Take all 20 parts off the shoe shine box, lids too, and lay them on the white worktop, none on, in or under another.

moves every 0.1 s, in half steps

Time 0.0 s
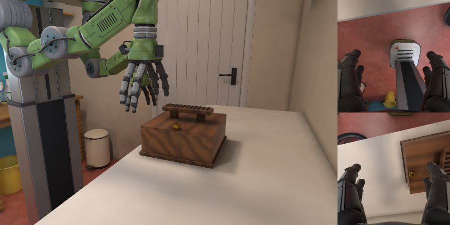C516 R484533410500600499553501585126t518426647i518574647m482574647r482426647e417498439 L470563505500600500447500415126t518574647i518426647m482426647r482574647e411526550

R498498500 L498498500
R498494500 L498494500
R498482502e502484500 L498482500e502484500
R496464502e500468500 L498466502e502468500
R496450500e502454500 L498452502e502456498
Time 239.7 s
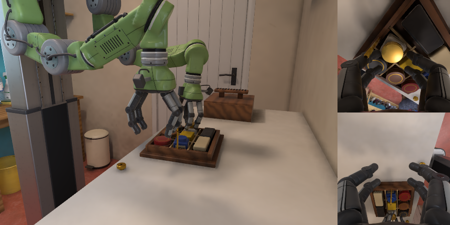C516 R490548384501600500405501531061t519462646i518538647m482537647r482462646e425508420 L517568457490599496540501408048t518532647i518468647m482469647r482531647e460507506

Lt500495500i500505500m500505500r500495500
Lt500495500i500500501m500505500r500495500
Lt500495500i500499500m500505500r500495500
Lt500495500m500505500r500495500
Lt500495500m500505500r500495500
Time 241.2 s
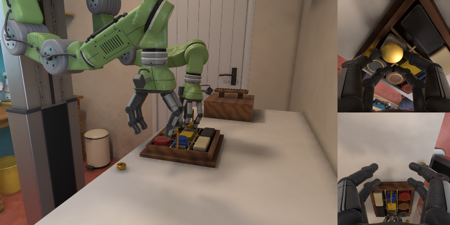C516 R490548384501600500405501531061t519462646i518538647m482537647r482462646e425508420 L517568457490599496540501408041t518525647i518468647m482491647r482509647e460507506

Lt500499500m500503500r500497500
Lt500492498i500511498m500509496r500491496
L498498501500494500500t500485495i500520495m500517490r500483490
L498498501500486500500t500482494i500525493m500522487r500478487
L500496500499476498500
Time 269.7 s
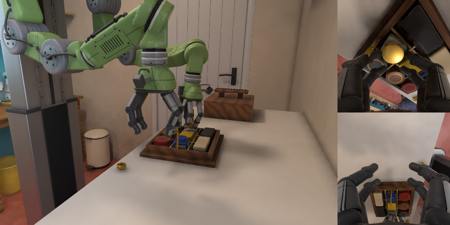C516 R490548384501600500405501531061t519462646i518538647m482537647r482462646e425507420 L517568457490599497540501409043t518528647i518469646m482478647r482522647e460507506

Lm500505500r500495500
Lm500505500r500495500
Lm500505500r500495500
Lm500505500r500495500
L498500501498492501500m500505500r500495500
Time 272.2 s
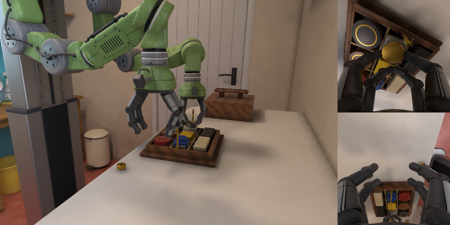C516 R490548384501600500405501531061t519462646i518538647m482537647r482462646e425507420 L520567455501599489599500513035t518524646i518473646m482495646r482505646e458514507

L503496503500462500500
L503496503500464500500
L502496504500464500500
L502496504500462500500
L502496504500462500500
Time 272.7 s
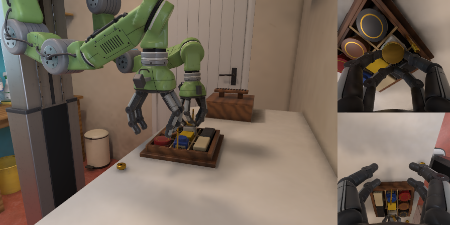C516 R490548384501600500405501531061t519462646i518538647m482537647r482462646e425507420 L521566455505599490588500547035t518524646i518473646m482495646r482505646e458515507

L502496506500468500500
L502498506501474502500
L502500504501480502500
L499500503500486500500
L499498503500492500500
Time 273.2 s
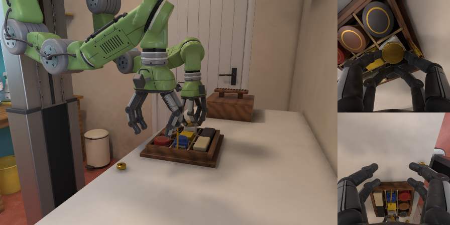C516 R490548384501600500405501531061t519462646i518538647m482537647r482462646e425507420 L522566456506599492576501565035t518524646i518473646m482495646r482505646e458516507

hold
hold
L496496502
L498492501
L498490501
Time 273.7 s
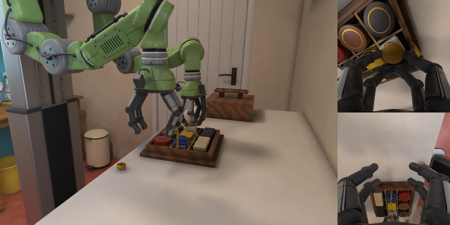C516 R490548384501600500405501531061t519462646i518538647m482537647r482462646e425507420 L522566456506600492575501566035t518524646i518473646m482495646r482505646e458515507

L498492501
hold
L497496503
hold
hold
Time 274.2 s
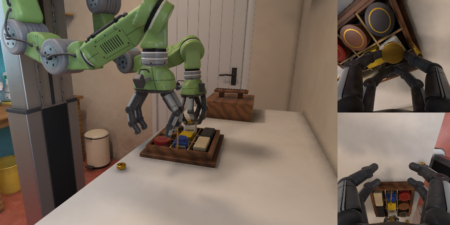C516 R490548384501600500405501531061t519462646i518538647m482537647r482462646e425507420 L522565456506599492575501566035t518524646i518473646m482495646r482505646e458515507

hold
L498502501
L498506501
L499508503
L499506503
L499506503
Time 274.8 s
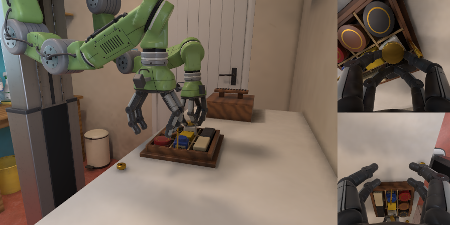C516 R490548384501600500405501531061t519462646i518538647m482537647r482462646e425507420 L522566456506600492575501566035t518524646i518473646m482495646r482505646e458516507

L499504503
L499502503
hold
Lt501485495i499523493
hold
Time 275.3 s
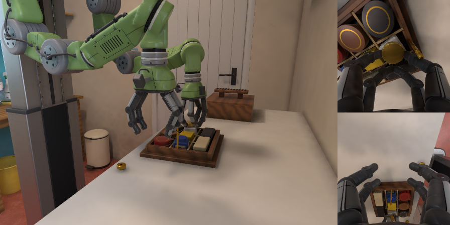C516 R490548384501600500405501531061t519462646i518538647m482537647r482462646e425507420 L522567456506600492575501566035t518524646i518473646m482495646r482505646e458516507

L497500503t500488497i499517495m500516492r500484492
Lt500496499i500506499m500506498r500494498
Lt499500500i500499500m500499500r500501500
Lt500501500i500499500m500499500r500501500
Lt500502500i500499500m500499500r500501500
Lt500502500i500498500m500498500r500502500
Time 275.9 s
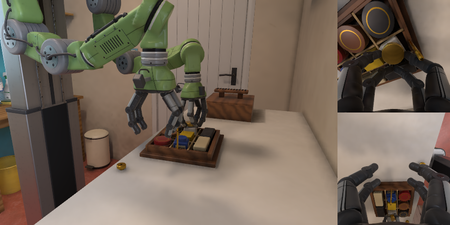C516 R490548384501600500405501531061t519462646i518538647m482537647r482462646e425507420 L522567456506600492575501566040t518526646i518470646m482493646r482507646e458516507

L498498501t500506500i500495500m500493500r500507500
Lt500511500i500487500m500481500r500519500
Lt500511500m500475500r500525500
Lt500506500i500493500
Lt501500500i500499500r500511500
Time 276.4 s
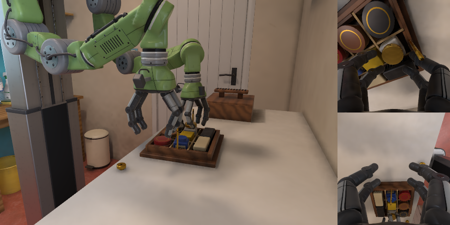C516 R490548384501600500405501531061t519462646i518538647m482537647r482462646e425507420 L522567456506600492575501566064t518538646i518458646m482470646r482530646e458516507

Lt500497500i500502500m500495500
Lt500497500i500504500
Li500505500r500501500
Li500505500
hold
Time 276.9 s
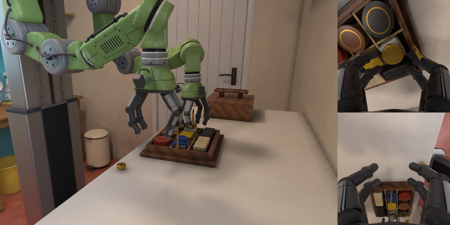C516 R490548384501600500405501531061t519462646i518538647m482537647r482462646e425507420 L522567456506600492575501566056t518536646i518464646m482465646r482535646e458516507

L498498501499502498500
L496500502499512498500
L494500500500526500500
L493500499500542500500
L492498497500554500500
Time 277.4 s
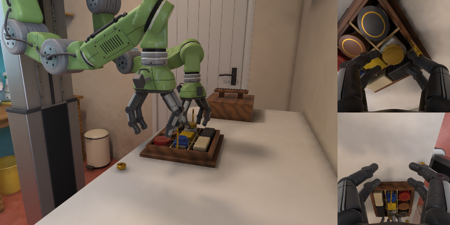C516 R490547384501600500405501531061t519462646i518538647m482537647r482462646e425507420 L521568455504599491588500547055t518535646i518465646m482465646r482535646e458516507

L490498497500558500500
L491498499500558500500
L489500500500560500500
L490500502500560500500
L490498502500558500500
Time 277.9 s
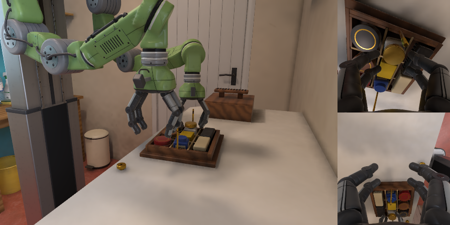C516 R490548384501600500405501531061t519462646i518538647m482537647r482462646e425507420 L519568455499599490600501494055t518535646i518465646m482465646r482535646e458514507

L491498504500558500500
L491498504500558500500e506482498
L491500504500558500500
L491498504500558500500
L492500506500560500500
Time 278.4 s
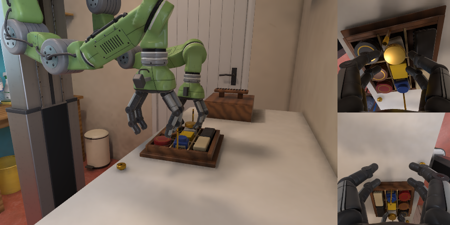C516 R490548384501600500405501531061t519462646i518538647m482537647r482462646e425507420 L518568455494599492582501443055t518535646i518465646m482465646r482535646e459510507

L492500507498560501500
L493500509498558501500
L495498509500550500500
L495500509500542500500
L496500506500532500500
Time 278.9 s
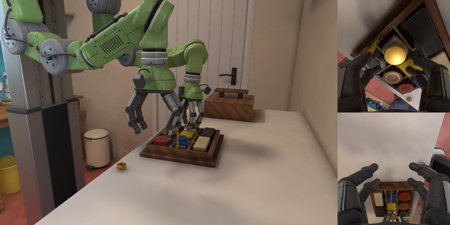C516 R490548384501600500405501531061t519462646i518538647m482537647r482462646e425507420 L516568457490599495547501412055t518535646i518465646m482465646r482535646e460508506

L498500505499524498500
hold
L498500501500504500500
L498498501
hold
hold
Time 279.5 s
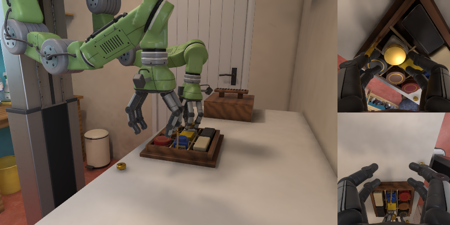C516 R490548384501600500405501531061t519462646i518538647m482537647r482462646e425507420 L517568457490599496540500408055t518535646i518465646m482465646r482535646e460508506

L499496503t500497500i500502500m500503500r500497500
L498494501t500495500i500505500m500505500r500495500
L498494501t500495500
Lt500495500i500505500m500505500r500495500
Lt500495500i500505500m500505500r500495500
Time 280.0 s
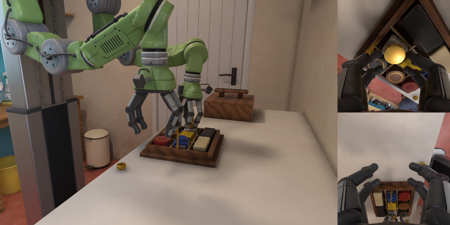C516 R490548384501600500405501531061t519462646i518538647m482537647r482462646e425507420 L517567457490599496540500408045t518530647i518469646m482470646r482530647e460507506

Lt500501500i500505500m500505500r500495500
Lt500502500i500504500m500505500r500495500
Li500499500m500505500r500495500
Lm500505500r500495500
Lm500505500r500495500
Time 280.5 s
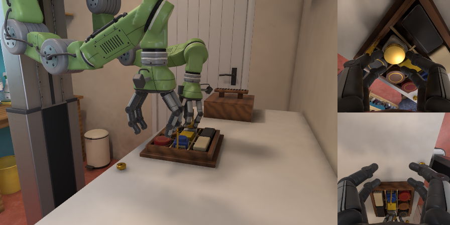C516 R490547384501600500405501531061t519462646i518538647m482537647r482462646e425507420 L517567457490599496540500408043t518531647i518471647m482478646r482522646e460507506

Lm500505500r500495500
Lm500505500r500495500
Lm500505500r500495500
L499498503500498500500m500505500r500495500
L498500501500492500500m500505500r500495500
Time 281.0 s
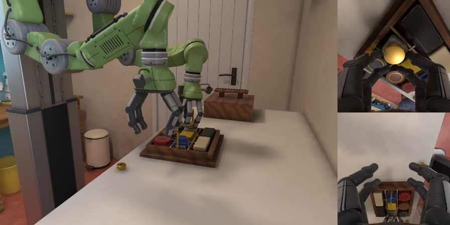C516 R490548384501600500405501531061t519462646i518538647m482537647r482462646e425507420 L517567457490599496541500409044t518531647i518471647m482485647r482515647e460507506

L500500500500484500500m500505500r500495500
L499498498500474500500m500505500r500495500
L501498497500466500500m500505500r500495500
L501498497500462500500m500505500r500495500
L501498497500462500500m500505500r500495500
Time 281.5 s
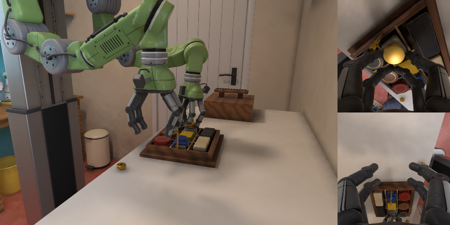C516 R490548384501600500405501531061t519462646i518538647m482537647r482462646e425507420 L517567456491599494562501422044t518531647i518471647m482492647r482508647e460509506

L502498499500462500500t500495499i500506499m500505498r500495498
L502498499500464500500t500488497i500516496m500513493r500487493
L503498501499464498500t500496500i500504500m500503499r500497499
L503498501499462498500t500497499i500505499m500507497r500493497
L502498499500462500500t500490497i500514496m500515493r500484493
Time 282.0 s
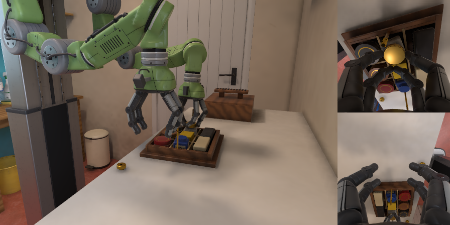C516 R490548384501600500405501531061t519462646i518538647m482537647r482462646e425507420 L518567456495599491585500447039t518528646i518473646m482494647r482506647e459511507

L502498499500464500500t500484495i500523492m500524487r500476487
L504498498500464500500m500523487r500477487
L504500500500462500500t500484495m500523487
L504500500500462500500
L504500500500464500500
